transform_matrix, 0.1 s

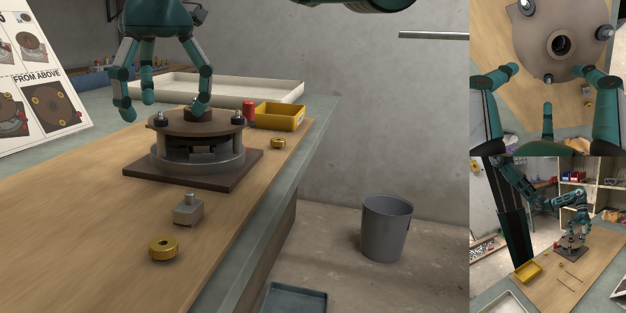R 442 317 119, 0 0 -100, -90 44 0, 96, tips 0 -62 153, 46 27 153, -46 27 153. Base. Camera 21 681 237, 58 -74 -34, -78 -62 2
matrix: -0.437 -0.900 0.001 0.442 -0.900 0.437 0.002 0.317 -0.002 0.000 -1.000 0.119; gripper: 0.096; thumb: 0.000 -0.062 0.153; index: 0.046 0.027 0.153; middle: -0.046 0.027 0.153
base: 0.000 0.000 0.000

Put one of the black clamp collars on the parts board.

matrix: -0.438 -0.899 0.001 0.441 -0.899 0.438 0.002 0.318 -0.003 0.000 -1.000 0.116; gripper: 0.077; thumb: 0.000 -0.053 0.152; index: 0.036 0.021 0.149; middle: -0.036 0.021 0.149
